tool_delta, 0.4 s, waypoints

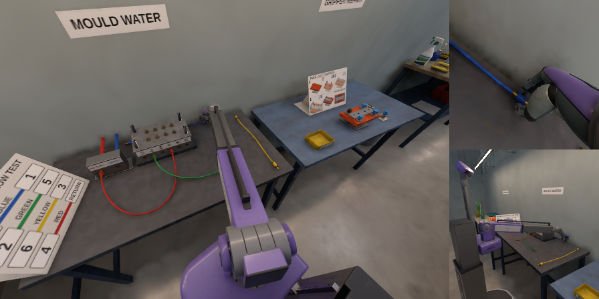R -136 791 995, -5 99 11, -41 -12 90, 20, tips 16 30 122, 24 66 123, 6 65 123, -9 32 78, -19 32 71. Base. Camera 808, 0 75 67, 100 0 0

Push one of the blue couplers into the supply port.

R500500503500500500480t501514496i499492499m499490498r500499497l501500498 B500500500
